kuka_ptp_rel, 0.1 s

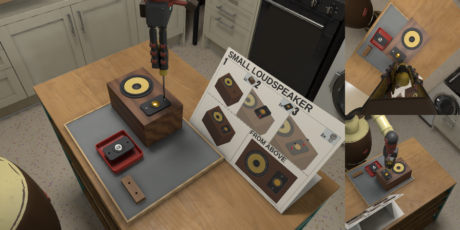R joints 14 12 21 78 0 69 -134, 621 -149 299, -1 -1 -100, 86 50 -1, 31. Torso joints 255. Camera 120 -608 803, 52 43 -74, 64 -77 0

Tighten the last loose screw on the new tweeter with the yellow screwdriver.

PTP_REL {A1 0.03, A2 0.05, A3 0.04, A4 -0.02, A5 0.22, A6 -0.13, A7 11.35}
GRIP(21.3)
